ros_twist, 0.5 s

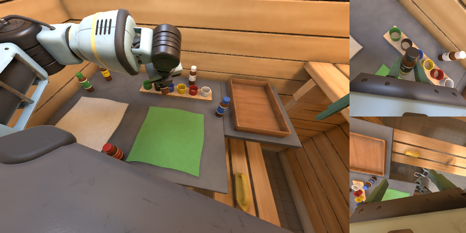R 400 -255 1022, 0 0 -100, -82 -57 0, 110. L 564 208 912, 44 32 -84, 65 -76 6, 33. Base. Head 20 54. Camera 208 25 1218, 55 20 -81, 34 -94 0

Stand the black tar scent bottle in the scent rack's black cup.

right_twist: {linear: {x: 0.000, y: 0.000, z: 0.000}, angular: {x: 0.00, y: 0.00, z: 0.00}}
right_gripper: {position: 0.110}
left_twist: {linear: {x: 0.025, y: 0.038, z: 0.010}, angular: {x: 0.22, y: -0.32, z: -0.36}}
left_gripper: {position: 0.000}
cmd_vel: {linear: {x: 0.000, y: 0.000}, angular: {z: 0.000}}
head: {pan: 0.00, tilt: 0.00}
